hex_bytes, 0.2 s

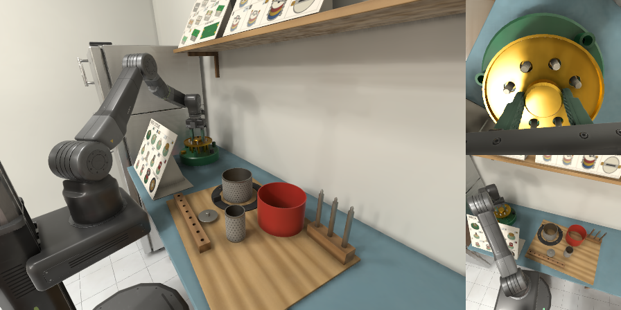R -224 392 1206, 1 100 0, 96 -1 -28, 53. Base. Camera 520, -2 39 92, 100 4 0

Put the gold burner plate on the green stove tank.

8027F586D80080080099A800800800
